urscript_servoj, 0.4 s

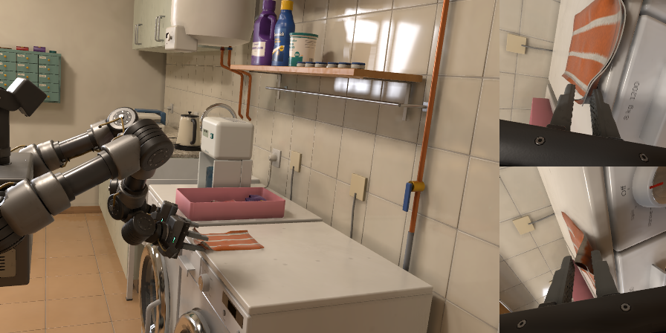R joints 121 -6 -136 124 -74 -62 136, 599 -73 875, 94 17 -30, -31 1 -95, 23. L joints 119 -1 -131 121 -66 -63 -62, 608 52 876, 93 -21 -31, -31 1 -95, 21. Torso joints 527. Base. Camera 168 -1402 1375, 38 91 -18, 92 -38 8
servoj([2.1196, -0.1010, -2.3664, 2.1714, -1.2912, -1.0816, 2.3761]) # right
rq_move(201) # right
servoj([2.0813, -0.0123, -2.2790, 2.1186, -1.1474, -1.0981, -1.0737]) # left
rq_move(206) # left
set_torso([0.527])
set_base([0.000, 0.000, 0.0000])

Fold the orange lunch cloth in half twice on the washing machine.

servoj([2.1171, -0.1012, -2.3699, 2.1732, -1.2937, -1.0856, 2.3814]) # right
rq_move(208) # right
servoj([2.0789, -0.0148, -2.2808, 2.1207, -1.1545, -1.1011, -1.0637]) # left
rq_move(211) # left
set_base([0.000, 0.000, -0.0001])
